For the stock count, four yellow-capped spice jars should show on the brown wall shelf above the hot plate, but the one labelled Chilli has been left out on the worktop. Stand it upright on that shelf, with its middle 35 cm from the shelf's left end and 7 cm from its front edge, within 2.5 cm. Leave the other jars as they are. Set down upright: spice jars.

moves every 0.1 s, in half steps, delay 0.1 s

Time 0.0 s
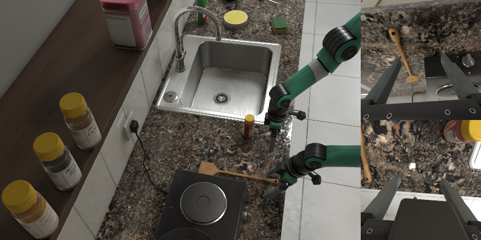C551 R565790456500600500526500597080e607686468 L553789409454588513474500403080e634709386

hold
L500500500495506504500
L500498497487514510500
L502496496476528519500
L503494495466540527500
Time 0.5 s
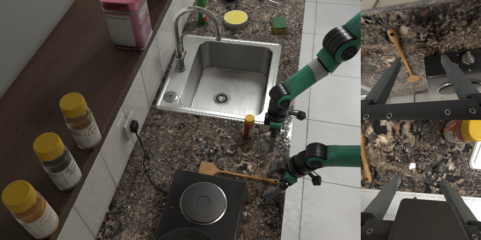C551 R565790456500600500526500597080e607686468 L553789408451587511469495405080e635709386

L502490496458550534500
L502488496452556536500
L502484499450560537500
L501484502450562537500
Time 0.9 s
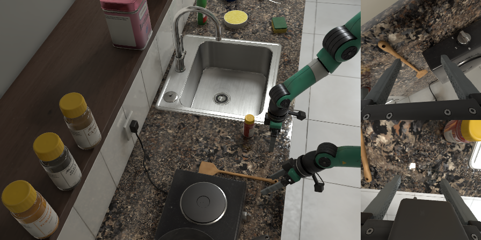C551 R565790456500600500526500597080e607686468 L553787407438578507447464423080e640709384

L502484503449564535500
L501484504449564535500
L501482507448564534500
L500482510448564534500
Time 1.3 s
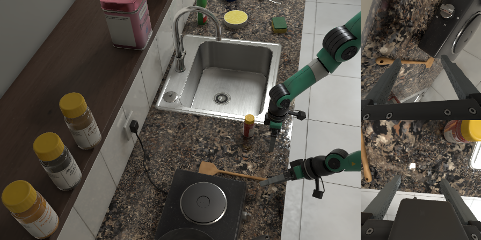C551 R565790456500600500526500597080e607686468 L553785408425565512436433463080e645708382

L500482513446564532500
L501482514445564531500
L500482516445562531500
L501482517446562528500
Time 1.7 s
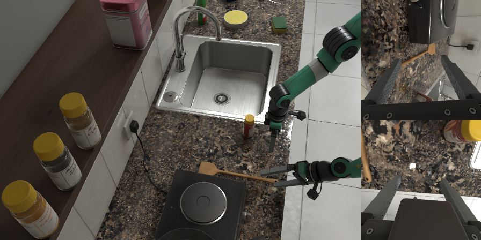C551 R565790456500600500526500597080e607686468 L553781411420555523446417512080e647708382

L501484517444564526500
L502486519443564525500
L502486519443566522500
L502486519443566522500
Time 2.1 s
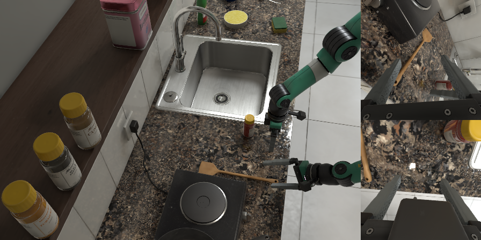C551 R565790456500600500526500597080e607686468 L554779414422552536474422556080e648708384

L502488519442566520500
L501490517444566519500
L502490516445566518500
L501488514444568516500
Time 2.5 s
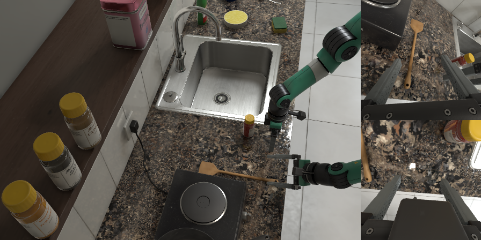C551 R565790456500600500526500597080e607686468 L554777417432557547512446583080e647708386

L503490513444568514500
L503488513444568514500
L502490512447564511500
L504490512453560509500
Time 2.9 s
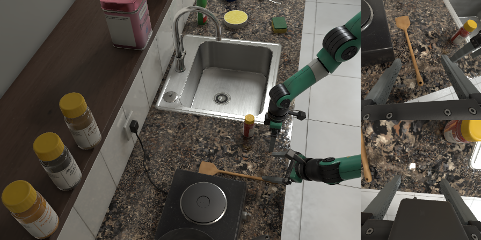C551 R565790456500600500526500597080e607686468 L555775419447568551551478583080e644708387

L503492510462550507500
L503492508471538505500
L501496504482524504500
hold
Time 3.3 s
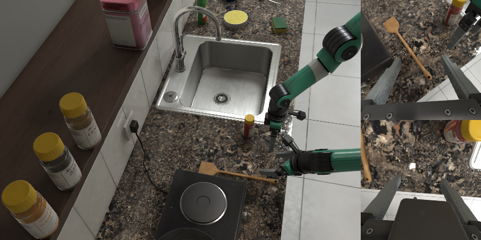C551 R565790456500600500526500597080e607686468 L555773421458577548574498568080e640709386

L500500500497504500500
hold
hold
hold
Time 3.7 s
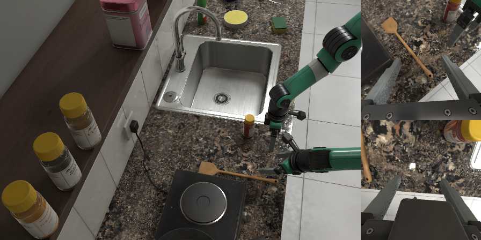C551 R565790456500600500526500597080e607686468 L555773421459578547576500565080e639709386

B500501496
B502503487
B504506473
B506509459
B507511446
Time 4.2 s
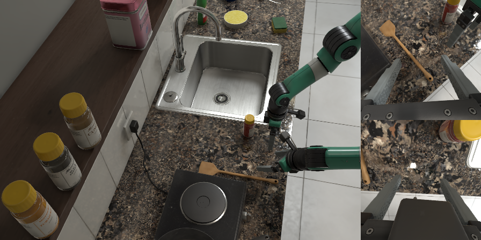C551 R565790459500600500531500595080e607686468 L554773424461578549579500562080e636709386

B509513435
B510515426
B511517420
B511517418
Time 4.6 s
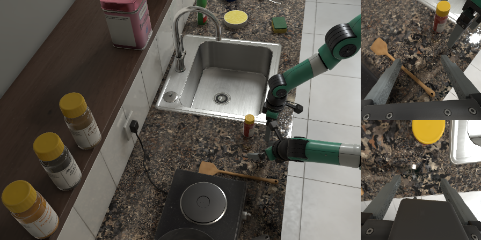C551 R566790469500600500547500588080e609686471 L548773437471578555589500546080e624709384

B512517417
B512516419
B511516424
B509514432
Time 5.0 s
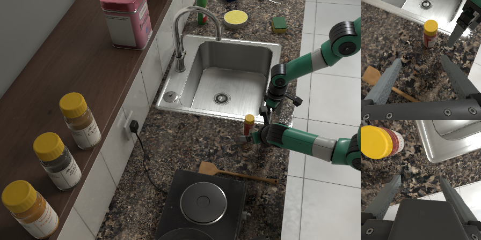C551 R569790481500600500566500575080e612686473 L545773454484578561597500525080e606709386

B508512441
B506510453
B504507466
B502504480
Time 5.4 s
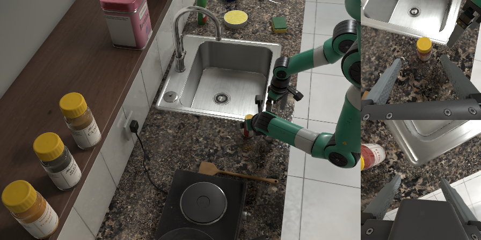C551 R573790489500600500577500564080e614686475 L545773466494578562599500510080e594709389

hold
hold
L500500500
hold
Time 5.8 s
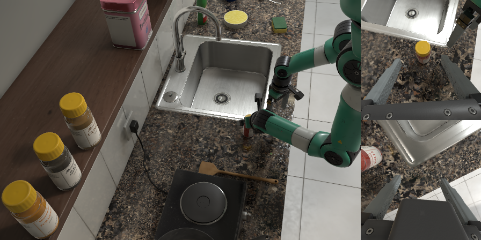C551 R574790490500600500578500562080e615686475 L545773468495578563600500508080e592709390

hold
L501518507500502500500
L500538516
L498558527500504500500
L498568532498504501500
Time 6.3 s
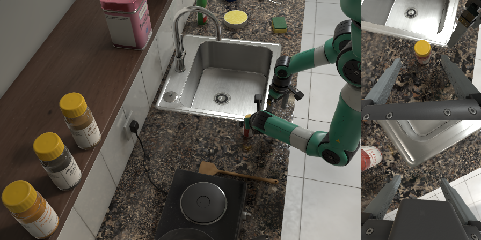C551 R574790490500600500578500562080e615686475 L545777470496578563600500507080e590709391

L499570534498506501500
L499568531
L500560528500504500500
L500554526502504499500
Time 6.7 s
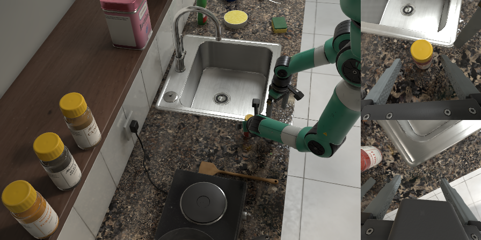C551 R574790490500600500578500562080e615686475 L545789475497578562600500504080e583709398

L499546524
L499540521
L498532517
L499524511
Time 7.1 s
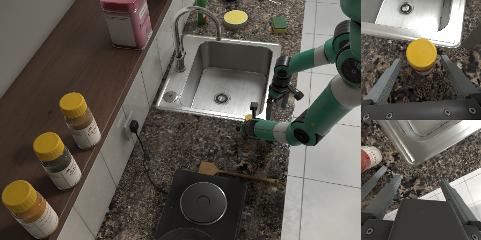C551 R574790490500600500578500562080e615686475 L545797480499578563600500502080e575707407

L499516506
L500510503
hold
hold
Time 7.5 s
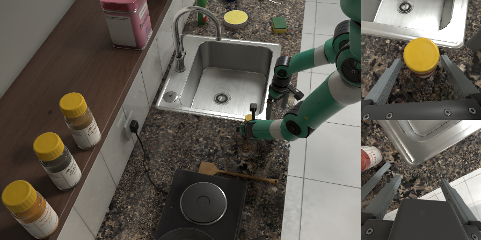C551 R574790490500600500578500562080e615686475 L545800481499578563600500502080e571705413

hold
L500500500500500500460
L500500500500500500460
L500500500500500500460
L500500500500500500460
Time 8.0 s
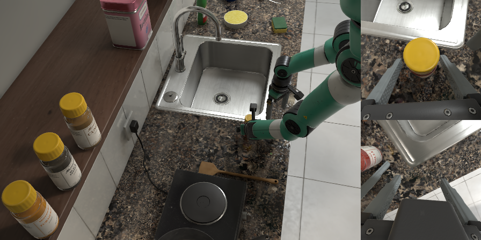C551 R574790490500600500578500562080e615686475 L545800481499578563600500502069e570704413

L500500500500500500460
L500500500500500500460
L500498500500500500490
L501484502500500500490
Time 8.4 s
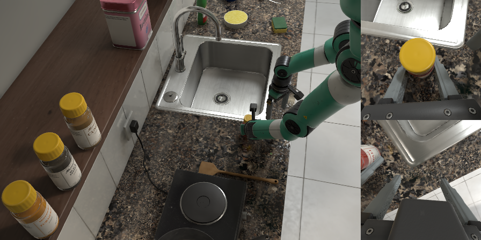C551 R574790490500600500578500562080e614686475 L545800481499578563600500502042e570704413

L501468502500500500490
L500448500
L499438498
L499452498
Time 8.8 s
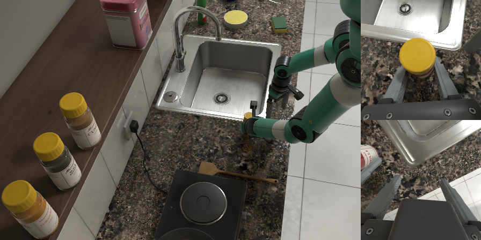C551 R574790490500600500578500562080e614686475 L545796481499578563600500502042e575707408

L500474500
hold
hold
hold
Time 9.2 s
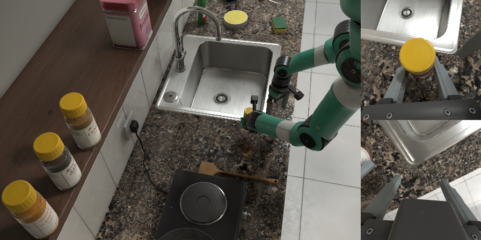C551 R574790490500600500578500562080e614686475 L545790481499578563600500502042e579708404

R500496500 L500496500
R500484500e500484500 L500484500e500484500
R500470500e500470500 L500470500e500470500
R500466500e500466500 L500464500e500464500
R500474500e500474500 L500474500e498474501
